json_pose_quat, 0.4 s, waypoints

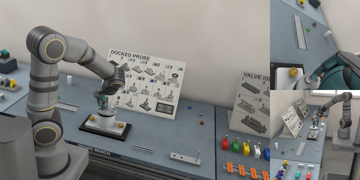R 376 -64 985, 0 0 -100, 71 70 0, 11, tips 12 23 104, 13 56 106, 5 37 62. Base. Camera -496 -399 1592, 86 19 -48, 26 -96 9
{"arm": {"position": [0.376, -0.064, 0.985], "rotation": [0.001, -0.388, -0.922, 0.001], "gripper": 0.011, "thumb": [0.012, 0.023, 0.104], "index": [0.013, 0.056, 0.106], "middle": [0.005, 0.037, 0.062]}, "base": [0.000, 0.000, 0.000]}

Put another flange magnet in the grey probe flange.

{"arm": {"position": [0.337, 0.076, 1.071], "rotation": [0.001, -0.387, -0.922, 0.002], "thumb": [0.012, 0.023, 0.105], "index": [0.013, 0.055, 0.105]}}
